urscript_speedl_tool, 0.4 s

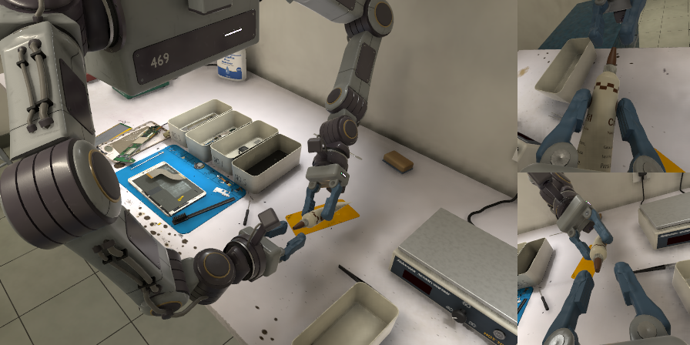R 51 523 491, 68 26 68, 71 0 -71, 25. L 111 544 569, -29 44 -85, -70 50 51, 29. Base. Camera 658, 0 62 79, 100 0 0

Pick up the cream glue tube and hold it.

speedl(in_tool([0.001, -0.001, 0.005, 0.02, 0.00, 0.01]), a=5) # right
rq_move(168) # right
speedl(in_tool([-0.002, -0.002, -0.004, 0.02, -0.01, 0.01]), a=5) # left
rq_move(170) # left
set_base([0.000, 0.000, 0.000])
